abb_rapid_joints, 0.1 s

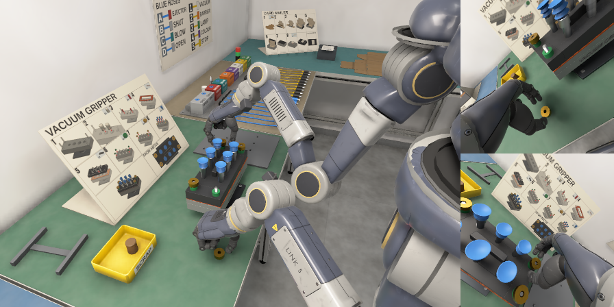R joints -18 31 46 102 0 -94 -39, 511 -273 936, 0 -1 -100, 98 18 -1, 36, tips 15 22 124, 23 72 125, 6 72 125, -9 40 66, -21 39 60. L joints -108 4 67 107 -27 -79 38, 389 13 843, 0 0 -100, -100 0 0, 36, tips 16 -21 124, 24 -72 126, 6 -73 125, -10 -40 66, -21 -39 60. Torso joints 615. Base. Camera 194 401 1411, 32 -75 -57, -92 -40 0
T_ROB_R: MoveAbsJ [-18.5,31.0,45.7,101.8,0.3,-94.3,-39.1], vmax, fine, tool0;
T_ROB_R: g_MoveTo 35.6;
T_ROB_R: Set_thumb [15.1,21.5,124.0];
T_ROB_R: Set_index [23.5,72.2,125.3];
T_ROB_R: Set_middle [6.5,72.1,125.0];
T_ROB_R: Set_ring [-9.5,40.3,65.9];
T_ROB_R: Set_little [-21.4,39.2,59.6];
T_ROB_L: MoveAbsJ [-107.8,3.7,67.2,107.4,-26.5,-79.3,37.8], vmax, fine, tool0;
T_ROB_L: g_MoveTo 36.3;
T_ROB_L: Set_thumb [15.6,-21.5,124.3];
T_ROB_L: Set_index [24.3,-72.3,125.6];
T_ROB_L: Set_middle [6.5,-73.1,124.8];
T_ROB_L: Set_ring [-9.7,-39.8,66.0];
T_ROB_L: Set_little [-21.5,-39.3,59.5];
Set_torso [615.0];
Set_base [0.0,0.0,0.0];

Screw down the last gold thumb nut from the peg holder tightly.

T_ROB_R: MoveAbsJ [-7.1,36.5,41.5,92.3,10.9,-106.1,-63.2], vmax, fine, tool0;
T_ROB_R: g_MoveTo 35.8;
T_ROB_R: Set_thumb [15.0,21.5,124.0];
T_ROB_R: Set_index [24.1,72.6,125.3];
T_ROB_R: Set_middle [6.5,72.2,124.9];
T_ROB_R: Set_ring [-9.5,40.3,66.0];
T_ROB_R: Set_little [-20.7,39.3,59.7];
T_ROB_L: g_MoveTo 36.6;
T_ROB_L: Set_thumb [15.4,-21.6,124.4];
T_ROB_L: Set_index [24.2,-72.2,125.6];
T_ROB_L: Set_middle [6.5,-73.0,124.8];
T_ROB_L: Set_ring [-9.7,-39.8,65.7];
T_ROB_L: Set_little [-21.3,-39.3,59.6];
